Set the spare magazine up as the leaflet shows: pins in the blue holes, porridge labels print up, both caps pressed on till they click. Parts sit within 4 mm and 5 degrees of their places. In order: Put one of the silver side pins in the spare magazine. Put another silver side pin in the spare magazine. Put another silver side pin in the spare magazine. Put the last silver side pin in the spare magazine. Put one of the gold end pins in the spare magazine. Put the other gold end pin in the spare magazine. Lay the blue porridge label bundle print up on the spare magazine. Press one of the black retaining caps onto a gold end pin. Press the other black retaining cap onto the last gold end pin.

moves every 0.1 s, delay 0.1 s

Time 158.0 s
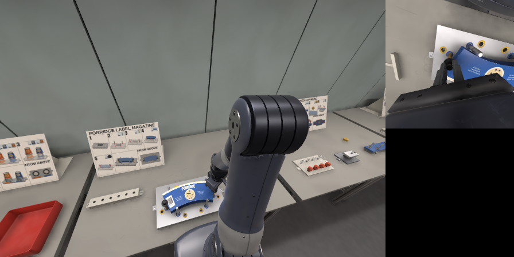C539 R531667331500600500427500431016e531532293 E486539

R501503500500500499534
hold
hold
hold
hold
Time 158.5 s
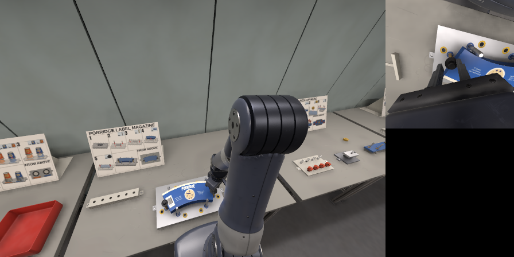C539 R531667331500600501428501431039e531532294 E486539

hold
hold
hold
R500498499
R500496499
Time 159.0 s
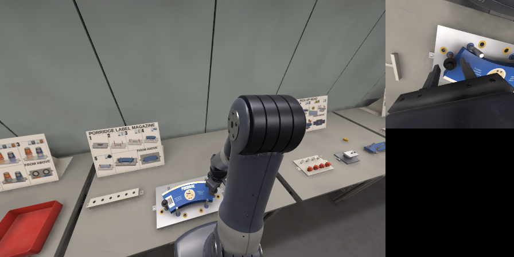C539 R531668330500600500427501431050e531533294 E486539

R501493500
R501491500500500500504
R500489500
R500487500500500500503
R500482500
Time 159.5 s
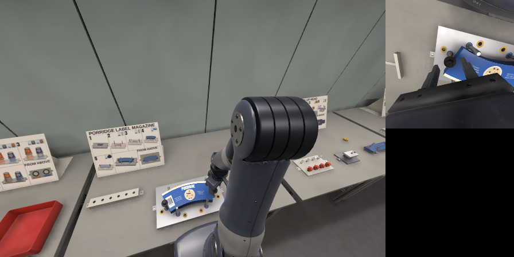C539 R531664330500600501427501431054e531531289 E486539

R501477501500500501510
R502473502
R504470504499500500516
R505470506
R506469508500500500520
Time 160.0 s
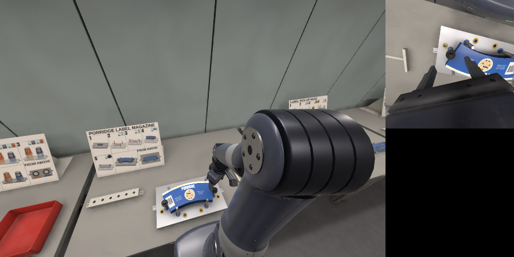C539 R531651331500600500427500431076e532529275 E486539

R507470508
R507472508500500500514
R507476508
R505481506500500500504
R504486505
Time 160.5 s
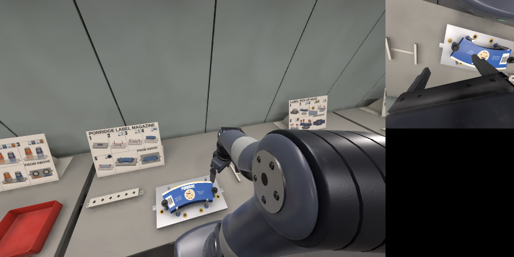C539 R535635336500600500427500431105e532529266 E486539

R503490503
R502494502
hold
hold
R500500500
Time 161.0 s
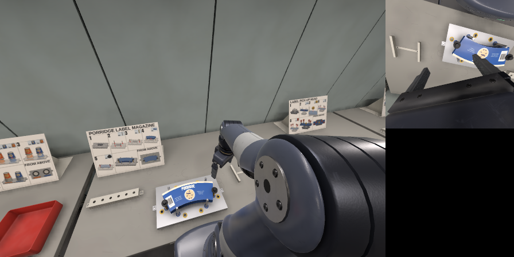C539 R536630337500600501427500431109e531529264 E486539

hold
hold
hold
hold
hold
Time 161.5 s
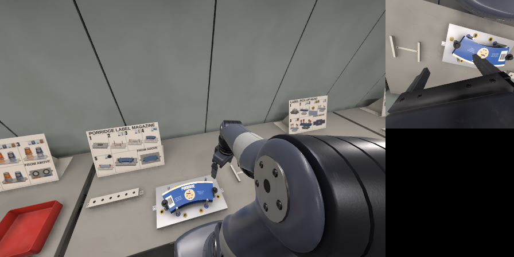C539 R536630337500600500427500431109e531529264 E486539

hold
hold
hold
hold
hold
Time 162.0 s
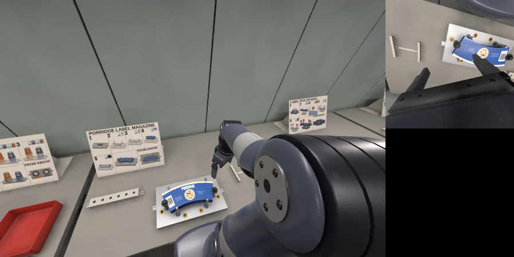C539 R536630337500600501427500431109e531529264 E486539

done
